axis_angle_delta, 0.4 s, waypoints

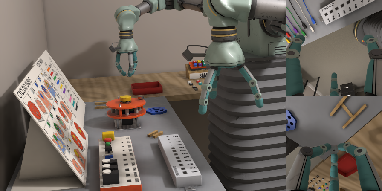R 463 -387 133, 1 0 -100, 12 -99 0, 20, tips 0 -18 146, 15 9 146, -15 9 146. L 378 508 209, 0 0 -100, 0 -100 0, 142, tips 0 82 147, 71 -41 147, -71 -41 147. Base. Camera 780 1525 494, -19 -95 -23, -98 21 -6

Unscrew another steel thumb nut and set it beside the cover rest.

right position: -1.4 -4.2 -8.8; rotation: 0.01 0.01 -1.00 42.0; gripper: 0.4; thumb: 0.0 0.8 -0.4; index: -0.9 -0.5 -0.5; middle: 1.1 -0.6 -0.6
left position: 0.0 0.0 0.0; rotation: 0.41 0.91 -0.06 0.1
base: 0.0 0.0 0.0
